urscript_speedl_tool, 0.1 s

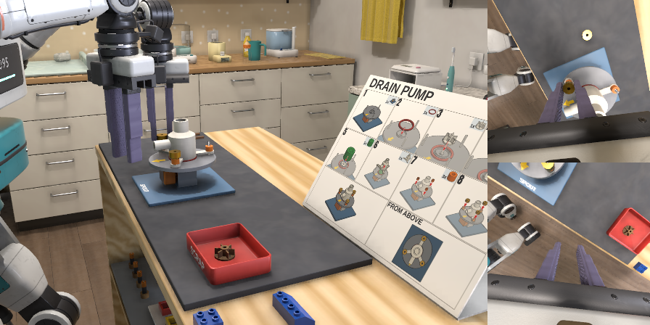R -204 254 812, 0 100 0, 74 0 -68, 34. L -186 293 1073, 0 100 0, 99 0 15, 23. Camera 416, 0 32 95, 100 0 0

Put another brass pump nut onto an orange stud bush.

speedl(in_tool([0.000, 0.000, 0.000, 0.00, 0.00, 0.00]), a=5) # right
rq_move(187) # right
speedl(in_tool([0.001, -0.002, 0.006, 0.00, 0.00, 0.00]), a=5) # left
rq_move(255) # left
